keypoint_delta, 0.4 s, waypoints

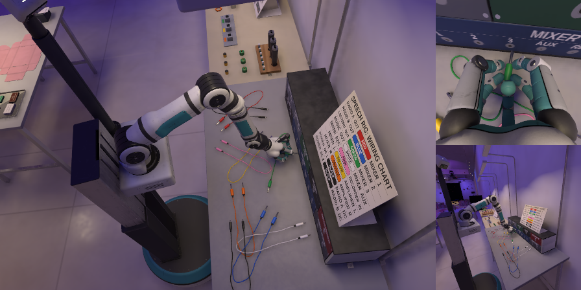R 176 1327 766, 66 74 10, -50 53 -68, 22, tips 0 -25 147, 24 -8 147, 5 11 143, 12 -17 93, -16 -4 146. Base. Camera 2225, -11 84 53, 99 13 0

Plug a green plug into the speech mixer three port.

R502499502497504497502498502t500500500i500500500m494495495r500500500l507503496 B500500500
